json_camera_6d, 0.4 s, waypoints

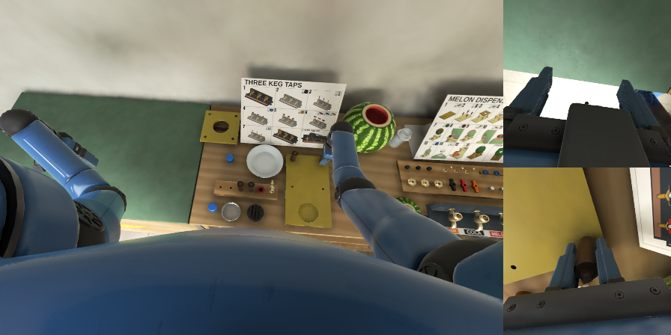R 320 -38 1011, 0 41 91, 24 -89 39, 27. L -601 -24 794, 0 41 91, 100 9 -4, 94. Base. Camera 954, 0 -40 -91
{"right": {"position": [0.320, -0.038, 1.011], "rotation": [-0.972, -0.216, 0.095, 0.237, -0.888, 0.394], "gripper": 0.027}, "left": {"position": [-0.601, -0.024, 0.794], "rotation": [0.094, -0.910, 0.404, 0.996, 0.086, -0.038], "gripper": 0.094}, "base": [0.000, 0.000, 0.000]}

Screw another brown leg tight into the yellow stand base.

{"right": {"position": [0.320, -0.039, 1.009], "rotation": [-0.362, -0.852, 0.378, 0.932, -0.330, 0.147], "gripper": 0.041}, "left": {"position": [-0.602, -0.023, 0.794], "rotation": [0.094, -0.910, 0.403, 0.996, 0.086, -0.038], "gripper": 0.094}, "base": [0.000, 0.000, 0.000]}
